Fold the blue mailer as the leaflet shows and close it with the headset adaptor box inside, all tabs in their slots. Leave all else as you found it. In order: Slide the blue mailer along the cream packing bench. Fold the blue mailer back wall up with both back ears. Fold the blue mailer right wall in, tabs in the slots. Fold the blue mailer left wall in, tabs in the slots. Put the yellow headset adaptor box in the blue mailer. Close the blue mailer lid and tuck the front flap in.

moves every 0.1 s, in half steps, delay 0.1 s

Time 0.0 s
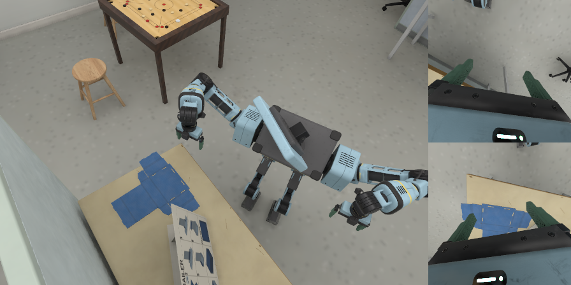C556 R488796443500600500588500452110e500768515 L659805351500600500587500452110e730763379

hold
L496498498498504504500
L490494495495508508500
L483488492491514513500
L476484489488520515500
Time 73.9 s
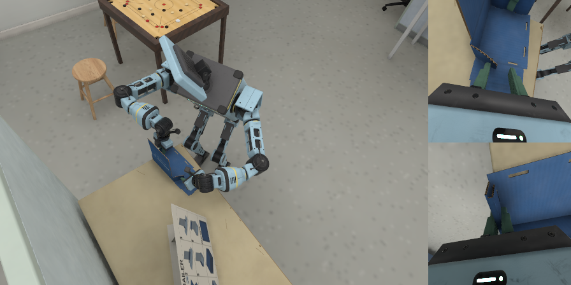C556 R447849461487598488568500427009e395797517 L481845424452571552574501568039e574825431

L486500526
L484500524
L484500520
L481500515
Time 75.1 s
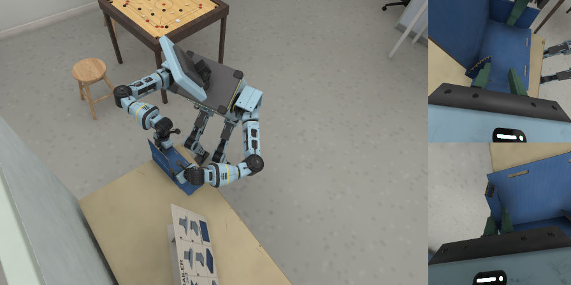C556 R447849461487598488568500427009e395797517 L471845432452571552574500568039e567825431

hold
L497500499
L493500500
L490500499
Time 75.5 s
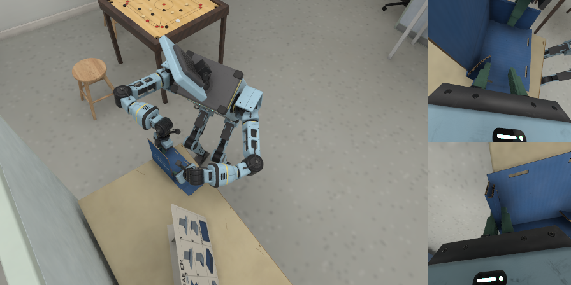C556 R447849461487598488568500427009e395797517 L470845432452571552574501568039e567825431

L487500499
L487500499
L489500498
L492502495
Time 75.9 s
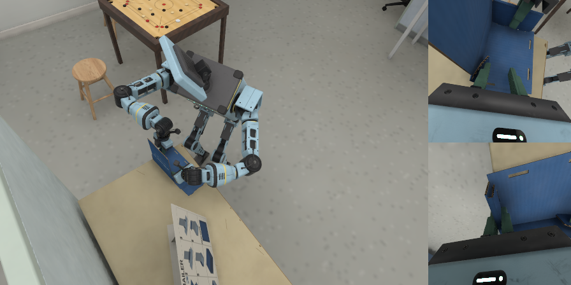C556 R447849461487598488568500426009e395797517 L468845432452571552574500568039e564825431

L494500494
L494500494
hold
hold
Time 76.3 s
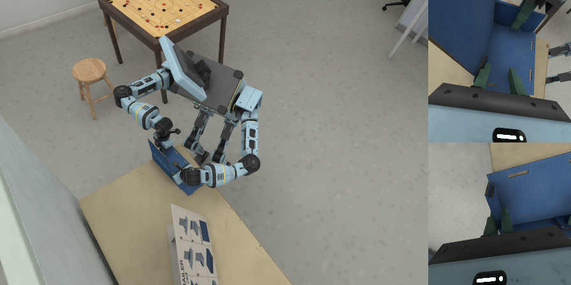C556 R447849461487598488568500426009e395797517 L467845431452571552574500567039e563825431

hold
L514500503
L528500506
L535500504
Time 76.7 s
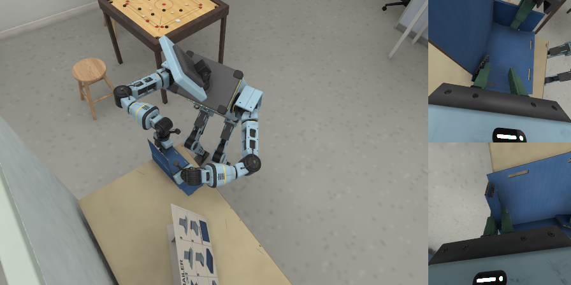C556 R447849461487598488568500426009e395797517 L469845432452571552574501568039e564825431

L534500502
L533500496
L531502490
L528502485
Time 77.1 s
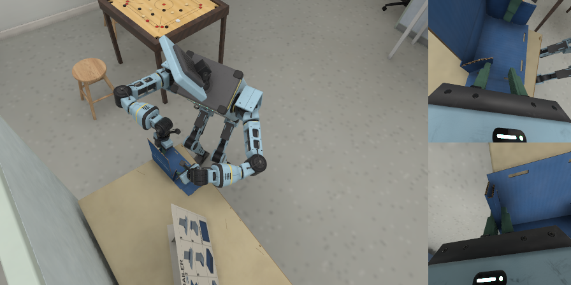C556 R447849461487598488568500426009e395797517 L476845431452571552574501568039e571826431

L526500481
L519500478
L517500475
L520492468
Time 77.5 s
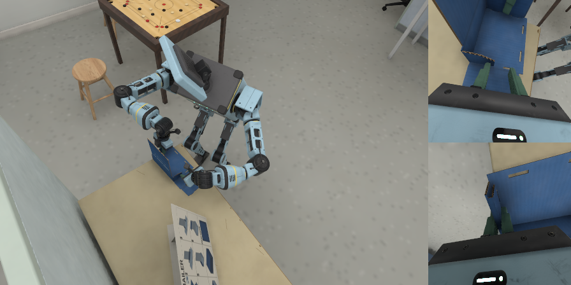C556 R447849461487598488568500426009e395797517 L481845427452571552574501568039e575826431

L522482464
L520478468
L518480477
L511490488
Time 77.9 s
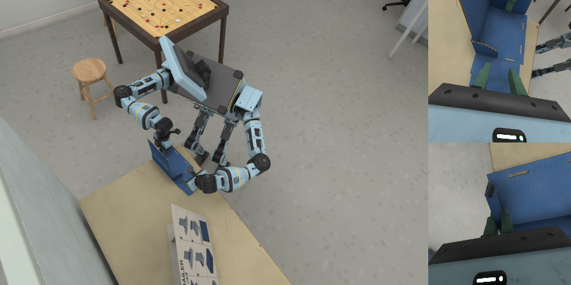C556 R447849461487598488568500426009e395797517 L486841421452571552574501568039e575824431

hold
hold
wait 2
R500504500 L502500496495506503503
R501498502 L506498491489512509495
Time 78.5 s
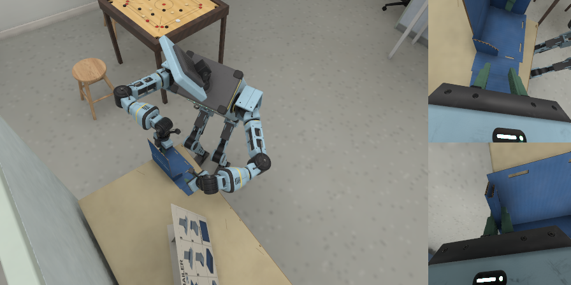C556 R447849461487598488568500426009e395797517 L487841420452571552574501567039e576823431

R501492502 L510496486484518515500e510494501
R502486499 L514494484480522520495
R502482496 L515492483478522521500
R501482494500498500500 L518490484479520518497
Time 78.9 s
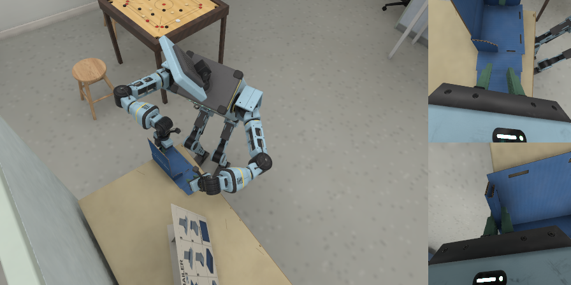C556 R447847462487598488568500427009e395797517 L489840417450571549581519555032e577822431

R499480491500496500500 L519488485479518518500
R498478489500494500500 L521486484477518519497
R500478488500492500500 L525486484477516519500
R500478486500492500500 L526486486479516518496
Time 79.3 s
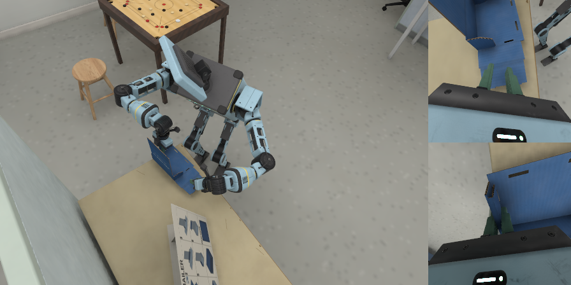C556 R447843460487599488570501429009e396795517 L493837413447572544584539539026e581822432

R500478486500492500500 L527486487479514518500
R499480484500490500500e506484498 L527486487479514518497
R501482483497490499500 L529486486476514518500
R501484483497490499500 L530488488476514518497
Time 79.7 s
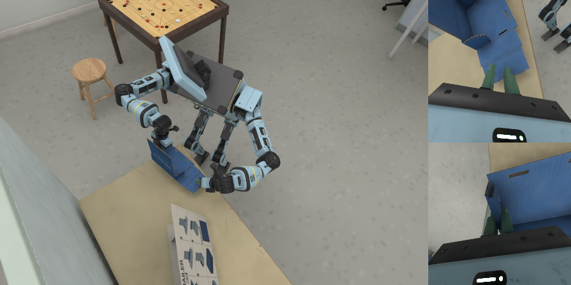C556 R447838456488599488575501434009e397792516 L499834410441571538581555522019e588823433

R501484483500490500500 L531490490477514517500
R501488483500490500500 L531492490476514515497
R501492483500490500500 L532498491476512515500
R500494486500490500500 L532500494475514516497
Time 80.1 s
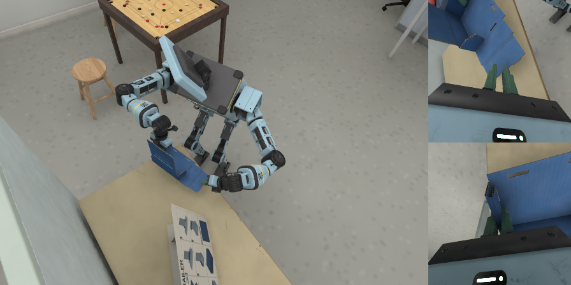C556 R447835453489598486580500440009e399791515 L506832408436570532574567502013e595823436

R500496486500492500500 L529502493475514516500
R500498486500492500500 L528504492475514513500
R500500486500492500500 L528506492475516513500
R500500488497494499500 L525504491475518513500
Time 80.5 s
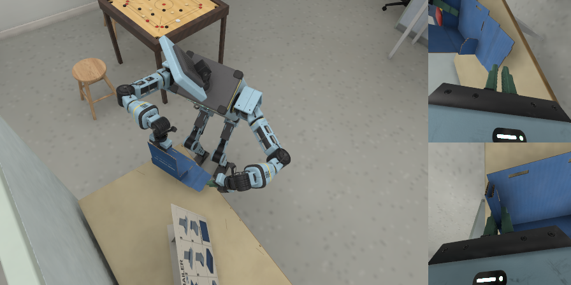C556 R447835450490599486584501445009e401791513 L513832406431568526566573482010e603825439

R502500492497496499500 L520502494480514510500
R500500493500496500500 L513506499486510509497
L503524501494504509500e517504513
L495546503500500507500
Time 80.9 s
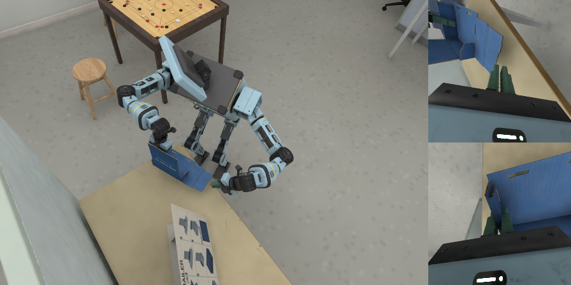C556 R447835448491598485585500448009e401792513 L516834405428566523557575466005e607826442

R500502500 L487554506502500503500
L486550509
L490530506
hold
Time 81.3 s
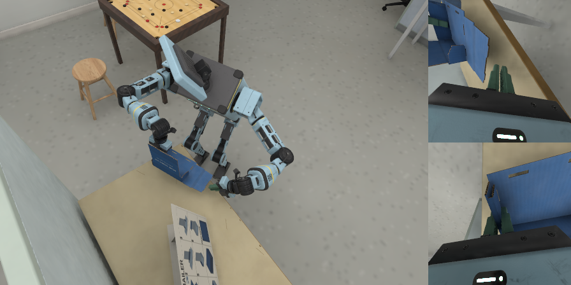C556 R447835448491598485586500448009e401791512 L514844407427564524555576467005e609829444

hold
hold
L485502507
L474504514
L471504518
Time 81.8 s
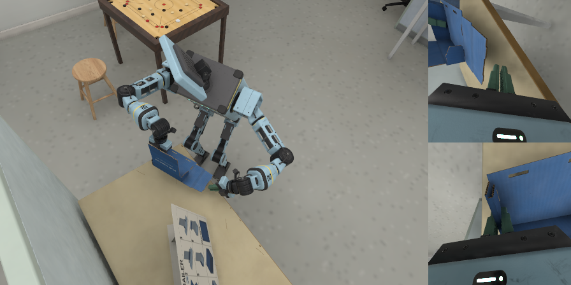C556 R447835448491598485585500448009e401791512 L513845407427564524556576467005e608830444

L476498515
R500504500 L485492510
R500510500 L492486505501500502505
R502516499 L493486504
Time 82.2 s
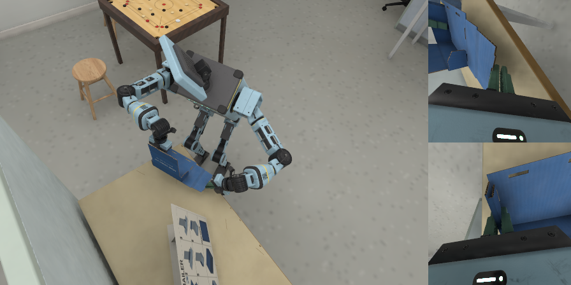C556 R447835448490598485586501448009e401792512 L508845410427564524556576467004e606830443

R504520500 L495488503500500500506
R503522501 L495492503
R502522499 L495496503500500500505
R502524499 L495498503499500498500
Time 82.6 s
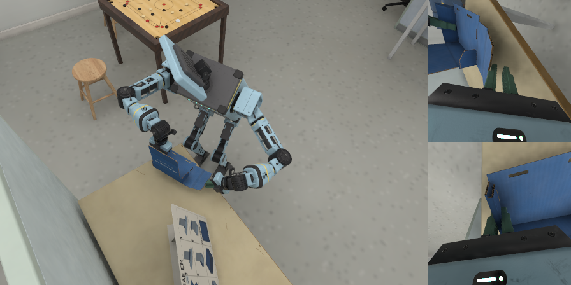C556 R447839448490598486585501448009e401794512 L507842411427564524555576467013e606830443

R503526498 L495498503498500497504
R502524499 L493496504496500493500
R502520499 L492492505494500490504
R502518499 L490490506490500485500
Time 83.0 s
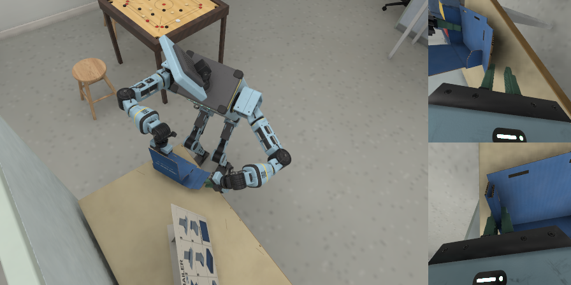C556 R448844448491598485585500448009e400797512 L506842412428566523557574466021e605829442

R500516500 L488490508488500481505
R500514500 L486486509486500478500
R500510500 L485482510487500475503
R500508500 L485480510487500475500
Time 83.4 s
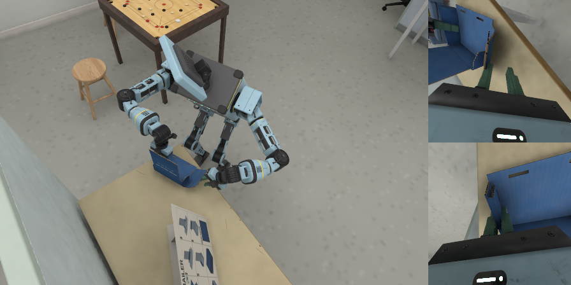C556 R448848447491598485586500448009e400799512 L504839413438576517566563460030e600826439

R500506500 L484480512485500476500
R500504500 L483480513485500476500
R500504500 L481480512485500476503
L480482510486500474500
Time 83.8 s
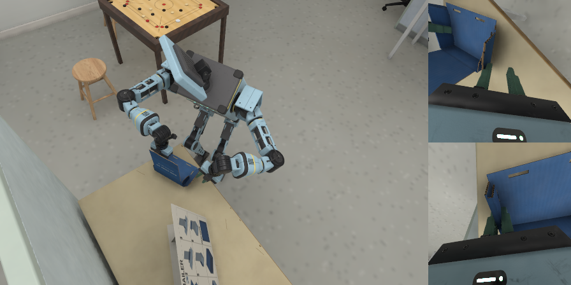C556 R448849447491598485586500449009e400799512 L500835415453588508576546454032e592820434

L482480509485500472500
L482480509484500475500
L484482508485500476503e453460490
Re502496499 L485486507485500476500e458452494
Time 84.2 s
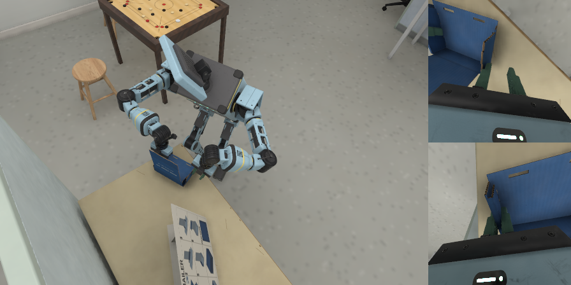C556 R448849447491598485586500448009e400799512 L496831418471596497583524450035e580813431

L487486506486500478500e465450496
L493490504491500486500
hold
hold
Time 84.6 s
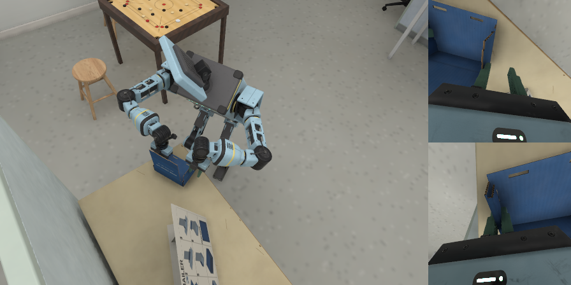C556 R448849447491598485586500448009e400799512 L494828419485598488586507449038e573805430

hold
L493496504497500495500
L490494506494500487500e477472501
Re502498499 L485494510
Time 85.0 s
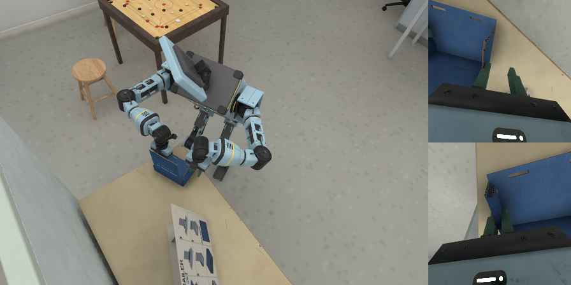C556 R448849447491598485586500448009e400799512 L494828419487598487586505449038e572804430

L485496510498500497500
L484502508e489482502
L484508508
L484506508e491486501
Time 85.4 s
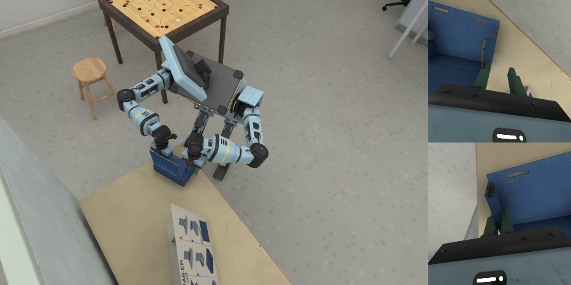C556 R448849447491598485586500448009e400799512 L491827421492599485586499449038e568799430

L483508511
L485508510
L484510508
L485514507
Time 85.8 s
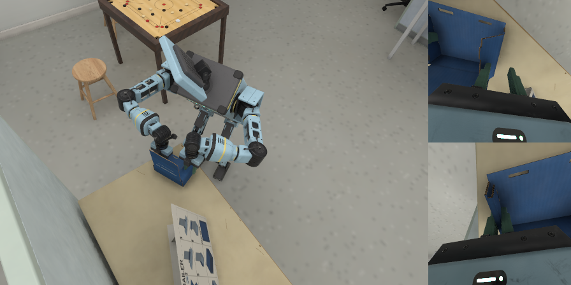C556 R448849447491598485586500448009e400799512 L488828423492599485586500449037e566797430

L487516506
L490518506
L490518506
L492518505
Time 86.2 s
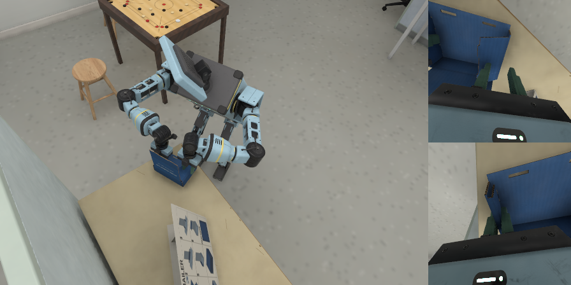C556 R448849448491598485585500448009e400799512 L485831424492599485586499449037e564798430

L493520504
L495522503
L497522502500502500503
L498520501500502500503e504502500
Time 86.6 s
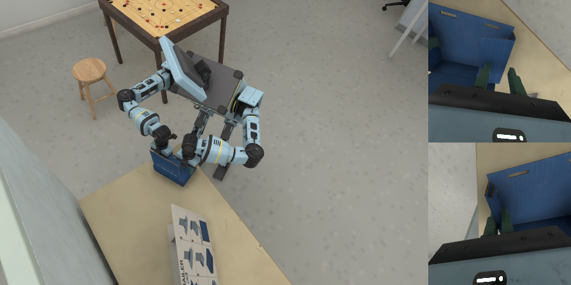C556 R448849448491598485585500448009e400799512 L484835425491599485586500449038e563800430

L500518500500500500495
L499518498
L499522498502500499497
L499520498
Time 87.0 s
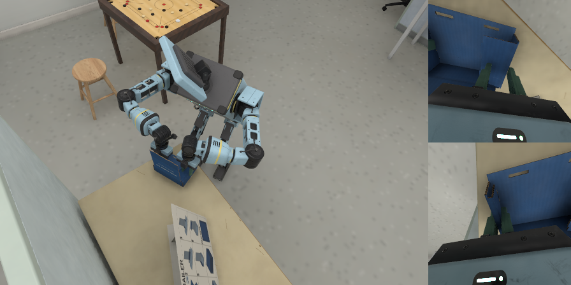C556 R448849448491598485585500448009e400799512 L483839425491598485586500448035e564801430

L499520498500500500500
hold
L500510500
hold
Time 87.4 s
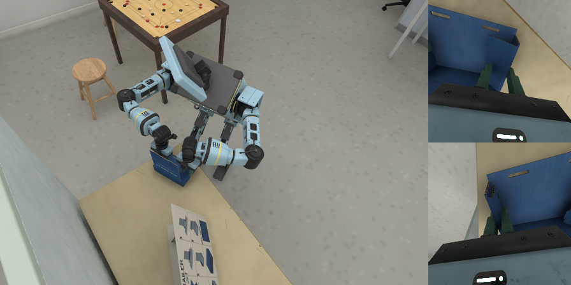C556 R448849448491598485585500448009e400799512 L483842425491599485586500448033e564803430

hold
L502510499
L502516499500500500503
L502518499
L502516499500500500494
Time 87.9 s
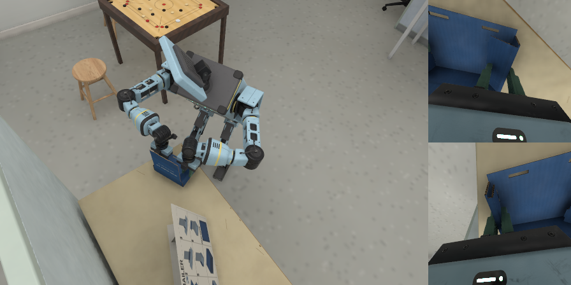C556 R448849448491598485585500448009e400799512 L483843425491598485586500448036e564803430

L502516499
L502516496499500498495
L502516496
L501516497502500499497
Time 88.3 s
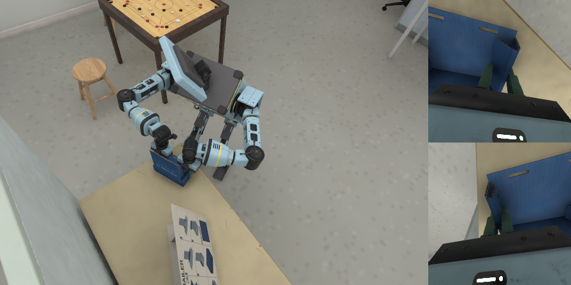C556 R448849448491598485585500448009e400799512 L484845425491598485585500448028e565805430

L503514498
L502514499
hold
hold
